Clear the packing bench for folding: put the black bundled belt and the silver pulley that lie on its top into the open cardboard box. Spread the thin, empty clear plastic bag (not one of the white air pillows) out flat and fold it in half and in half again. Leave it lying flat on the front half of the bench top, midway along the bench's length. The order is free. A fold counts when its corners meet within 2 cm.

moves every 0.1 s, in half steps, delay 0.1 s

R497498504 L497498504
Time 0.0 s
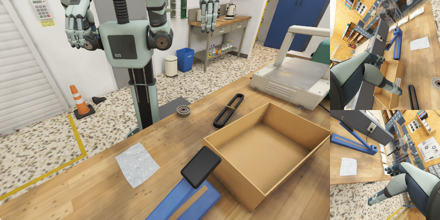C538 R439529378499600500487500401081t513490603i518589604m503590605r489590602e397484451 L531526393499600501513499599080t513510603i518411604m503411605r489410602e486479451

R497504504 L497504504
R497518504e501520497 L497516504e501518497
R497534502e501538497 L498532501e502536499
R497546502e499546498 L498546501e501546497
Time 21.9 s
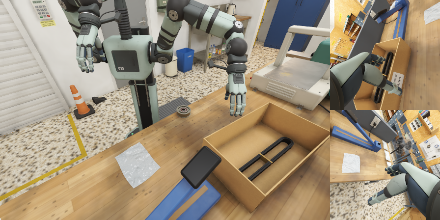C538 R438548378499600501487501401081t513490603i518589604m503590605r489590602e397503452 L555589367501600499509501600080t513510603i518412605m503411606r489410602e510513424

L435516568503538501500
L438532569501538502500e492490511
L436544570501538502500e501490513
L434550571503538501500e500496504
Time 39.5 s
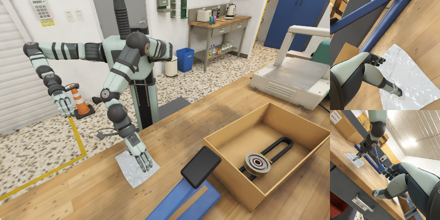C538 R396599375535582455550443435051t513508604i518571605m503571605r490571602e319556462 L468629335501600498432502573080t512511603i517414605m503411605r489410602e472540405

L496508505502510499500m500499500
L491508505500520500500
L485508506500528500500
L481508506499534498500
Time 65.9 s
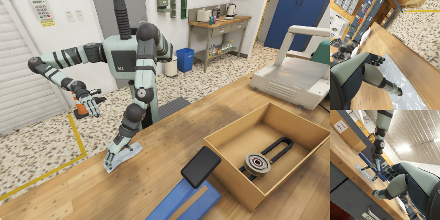C538 R417609385541574447545433441050t512508604i517570605m503571605r489571602e322573452 L449629341499600498575502566080t512511603i518411604m503410605r490410602e483533406

hold
L504510503
Lt501499501
L504510503502494499500m501500501
L505510502502488499500t502498501i500499500
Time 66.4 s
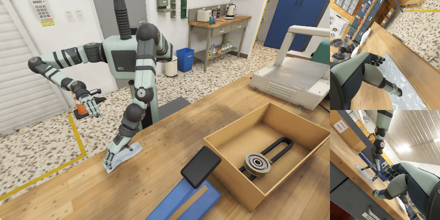C538 R416609385541574447545433441050t512508604i517570605m503571605r489571602e322573452 L449629341499600498575502566080t512511603i518411604m503410605r490410602e482534406

L506510503501478502500
L507510505501468502500
L507510505502464499500
L505510504502462499500t505498501m499502500
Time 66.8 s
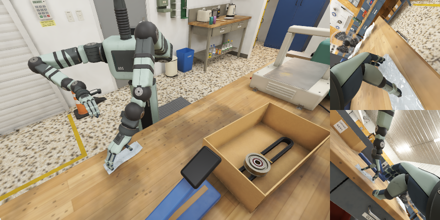C538 R416609384541574447545433441050t512508604i517570605m503571605r489571602e322573452 L449629341498600498564503576080t510511603i518411604m505409605r490410602e481532407

L505510504502462499500m498502500
L505510504501462502500t505498501
L507508505501462502500t505497501m498502501
L506508506502462499500
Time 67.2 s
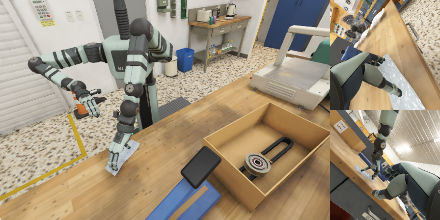C538 R416609385541574447545433441050t512508604i517570605m503571605r489571602e322573452 L449629341499600498542502591080t511512603i517412604m504410605r490410602e476530410

L504508507500462500500t506497502m499502501
L504508507500462500500
L505510504500462500500e489510497
L503510505501462502500i500499500m499503500e494512494
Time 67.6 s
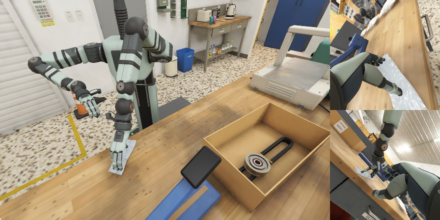C538 R416609385541574447545433441050t512508604i517570605m503571605r489571602e322573452 L450629341500600498516502599080t513511603i517412604m503410605r490410602e470529412

L503510505501462502500e490514494
L503510505500462500500t503496501e489518492
L502508508500462500500e487520493
R503500501 L502508508500462500500m500501501e484522493
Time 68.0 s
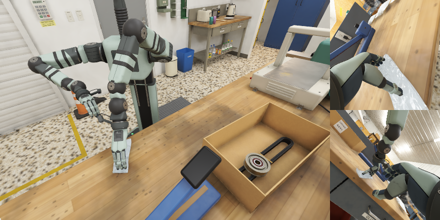C538 R416609384541574447545433441050t512508604i517570605m503571605r489571602e322573452 L450629341500600498489502599080t513511603i517411604m503411605r490410602e469530412

L501508506500462500500e485526490
L501510506500462500500e483528491
L500510512500462500500e480530493
L496510521500462500500e482530492
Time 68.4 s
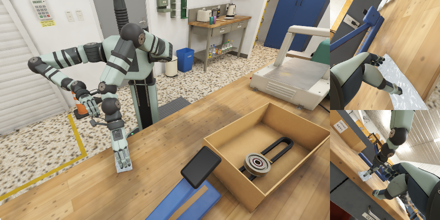C538 R416609384541574447545433441050t512508604i517570605m503571605r489571602e322573452 L450629342501600498462502593080t513510603i517411604m503410605r490410602e467534411

L493510525500466500500m500502500e484528493
L490510524500474500500e486528492
L492510518502484499500e490524494
L497510511502492499500
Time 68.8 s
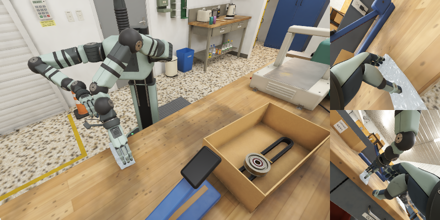C538 R417609384541574447545433441050t512508604i517570605m503571605r489571602e322573452 L449629345501600498441502581080t514507604i517411604m503411605r490410602e464538409

L499510507t502501499
hold
hold
hold
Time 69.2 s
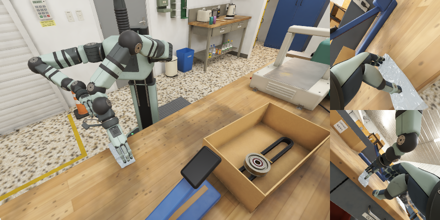C538 R417609384541574447545433441050t512508604i517570605m503571605r489571602e322573452 L448629346501600499439502579080t514507603i517411604m503410605r490410602e464539409

Lm500502501
Lt502500500
Lt501499500
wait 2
Lm500503501
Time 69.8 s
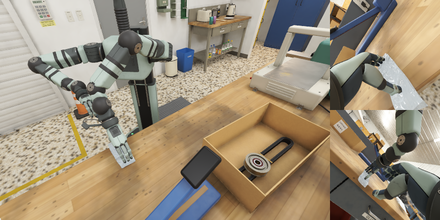C538 R416609384541574447545433441050t512508604i517570605m503571605r489571602e322573452 L448629346501600498439502579080t514507603i517411604m503409605r490410602e464539409

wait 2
L503484505
L507460508500502500500t499492503i500504501m500504500r500502500
L520452512500514500500t498488502i500508501m500505499r500505500
L532462521500526500500t498491501i500510501m500507499r500508500
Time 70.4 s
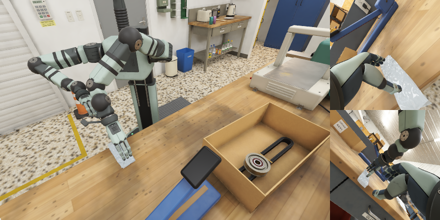C538 R416609384541574447545433441050t512508604i517570605m503571605r489571602e322573452 L448624346501600499440502580078t514504604i517413605m503413606r490411602e465536410

L541474525500532500500t499492500i500511500m500509500r500510500
R504502500 L545482527501536502500t500498499i500510500m500510500r500511500
R513516490496500497500 L545486527503536501500t500497500i500505500r500511500
R527532478490502494500 L545488527502536499500t500497500i500504500m500505500r500505500
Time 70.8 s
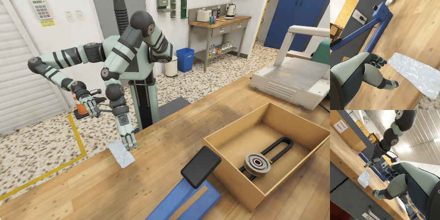C538 R417609384541574447545433441050t512508604i517570605m503571605r489571602e322573452 L457618352501600499462501592057t513495605i517427605m503424605r490423602e477524413

R539550464484502488500 L544488526500536500500t500499500i500501500m500500501r500504500
R550564454481502486500e560592443 L545486527501538502500
R554570449478504485500 L545486527503538501500i500501500m500502500r500501500
R553566452480504484500 L546488529503536501500t500499500m500501499r500501500
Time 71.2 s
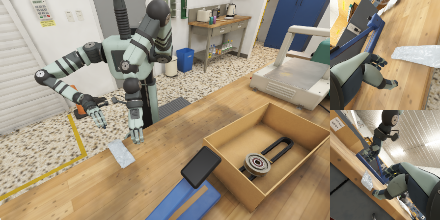C538 R426621375546564438538423449050t512508604i517570605m503571605r489571602e331586442 L466616357500600499489501599054t513493605i517428605m503425606r490429602e493517417

R540550466484502488500 L546488529500536500500
R525530479490502494500 L542486527500536500500m500501500
R511514491494502497500 L532488521502528499500t500499500i500501500m500501500
L519494514502518499500e546508513
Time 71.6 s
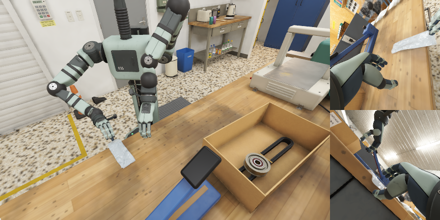C538 R433631368549554431531416456050t512508604i517570605m503571605r489571602e344601435 L475613363500600500515500599052t513492605i517429605m504427605r490429602e511514423

R498500501 L509496509500508500500m500501500e525508504
L502498503m500502500
hold
hold
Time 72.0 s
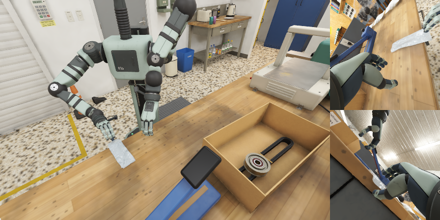C538 R433631367549553431531415457050t512508604i517570605m503571605r489571602e345602435 L477613364500600500521500598050t513492605i517430605m504429605r490429602e517515425

R505502488
R510504474
R514502472
R516500475
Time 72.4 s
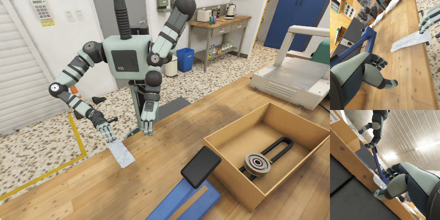C538 R435631364550553431531415457050t512508604i517570605m503571605r489571602e346602434 L477613364500600500521500598050t513492605i517430605m504429605r490429602e517515425

R516498480
R514496483t500503500i500498500m500498500r500498500
R508494493t500506500i500495500m500495500r500495500
R500490500m500495500
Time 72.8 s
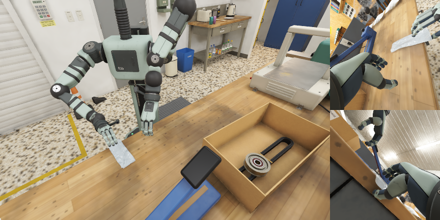C538 R438631359550553431531415457048t513509604i517570605m503570605r489570602e350602431 L477613364500600500521500598050t513492605i517430605m504429605r490429602e517515425

R497486504t500505500i500495500m500495500r500495500
R497486504t500504500i500495500m500495500r500495500
R498486505t500504500i500495500m500495500r500495500
R498484505i500495500m500495500r500495500
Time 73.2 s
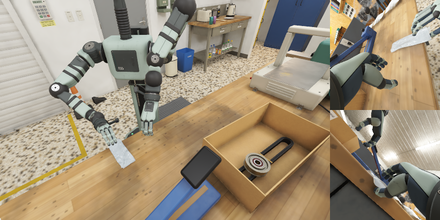C538 R438629359549553431531415457036t513515604i517563605m503563605r489564602e350601430 L477613364500600500521500598050t513492605i517430605m504429605r490429602e517515425

R497484504t500503500i500495500m500495500r500496500
R497486504t500503500i500495500m500495500r500496500e493498504
R498494505t500504500i500495500m500495500r500496500
R498502505t500504500i500495500m500495500r500496500
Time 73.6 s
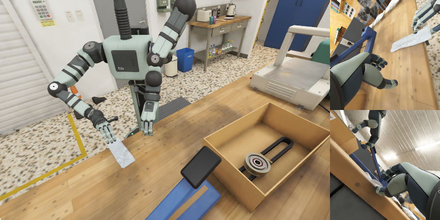C538 R437626360549553431531415457026t513519604i517557605m503557605r489558602e348599431 L477613364500600500521500598050t513492605i517430605m504429605r490429602e517515425

R497504504t500504500i500495500m500495500r500496500
R497504504t500504500i500495500m500495500r500496500
R498504505t500504500i500494500m500495500r500496500
R498504505t500504500i500494500m500495500r500496500
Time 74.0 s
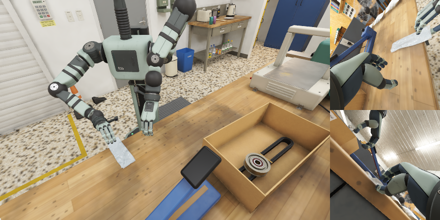C538 R437627360549553431531415457016t513523604i517551606m503551605r489553602e348600431 L477613364500600500521500598050t513492605i517430605m504429605r490429602e517515425

R497504504t500504500i500494500m500495500r500496500
R497504504t500504500i500494500m500494500r500496500
R497504504t500504500i500494499m500494500r500496500
Rt500504500i500493498m500494499r500495500
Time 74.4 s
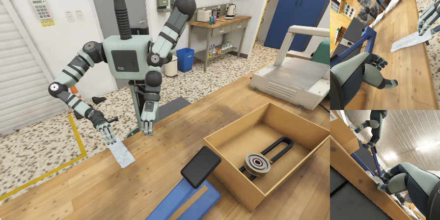C538 R437628361549553431531415457005t513528604i517544606m503545606r489549602e348601431 L477613364500600500521500598050t513492605i517430605m504429605r490429602e517515425

R499500503t500505500m500494499r500495500
Rt500506500r500495500
Ri500496499r500495500
Rt500509498r500495500
